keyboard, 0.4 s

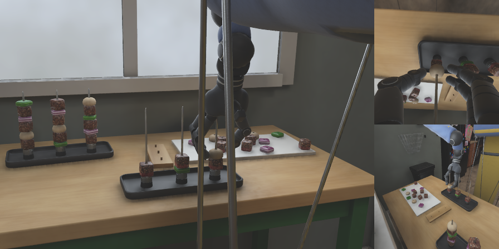R 82 318 966, -10 95 31, -96 0 -29, 47, tips 0 -36 177, 15 34 178, -15 34 178. Camera 414, 0 26 97, 100 -2 0

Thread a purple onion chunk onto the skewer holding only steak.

> d7 r68 s17 k1 q2 x1 thumb 0 2 0
